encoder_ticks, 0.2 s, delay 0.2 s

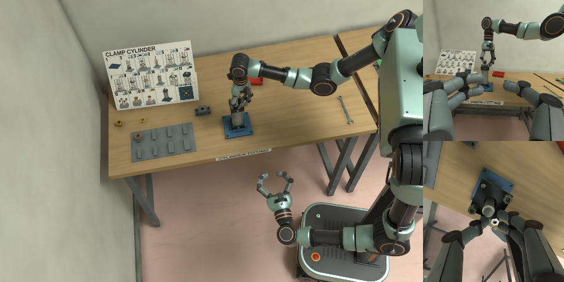R joints 34 0 67 0 -102 129, 592 -239 1042, 0 0 -100, -62 -78 0, 14, tips 0 -16 146, 12 15 147, -12 15 147. L joints -11 11 84 114 -73 -20, 422 94 1081, 37 -92 11, -93 -37 0, 29, tips 0 24 129, 12 -23 131, -12 -23 131. Torso joints 943. Base. Camera 395 754 2317, 19 -52 -84, -97 -21 -9
2437,2050,2814,2050,893,3511,14,0,-16,146,12,15,147,-12,15,147,1925,2172,2999,3340,1223,1819,29,0,24,129,12,-23,131,-12,-23,131,943,0,0,2048

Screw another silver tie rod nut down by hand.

2435,2049,2819,2051,890,3238,14,0,-16,146,12,14,147,-12,15,147,1925,2172,2999,3340,1223,1819,29,0,24,129,12,-22,131,-12,-23,130,943,0,0,2048
